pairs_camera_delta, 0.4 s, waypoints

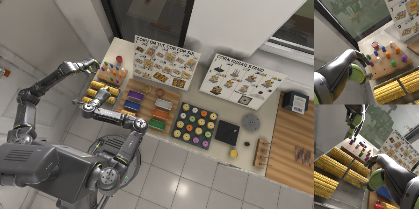R -344 -56 1119, 5 6 100, 34 -94 4, 53, tips 15 13 124, 23 80 125, 6 81 125, -10 40 66, -21 39 60. L -413 -233 1148, 15 28 95, -35 91 -22, 27, tips 15 -26 124, 24 -67 125, 6 -68 125, -10 -40 66, -21 -39 59. Base. Camera 1159, 0 -26 -96

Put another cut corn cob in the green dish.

R: position x=-2 y=-1 z=+2 rotation rx=+0.3 ry=+0.3 rz=-0.1 grip=+1 thumb thumb_x=+0 thumb_y=+0 thumb_z=+0 index index_x=+0 index_y=+0 index_z=+0 middle middle_x=+0 middle_y=+0 middle_z=+0 ring ring_x=+0 ring_y=+0 ring_z=-1 little little_x=+0 little_y=+0 little_z=+0 | L: position x=-25 y=-47 z=+10 rotation rx=+1.9 ry=-4.0 rz=+1.3 grip=+1 thumb thumb_x=+0 thumb_y=+0 thumb_z=+0 index index_x=+0 index_y=+0 index_z=+0 middle middle_x=+0 middle_y=+0 middle_z=+0 ring ring_x=+0 ring_y=+0 ring_z=+0 little little_x=+0 little_y=+0 little_z=-1 | base forward=+0 left=+0 turn_left=+0.0
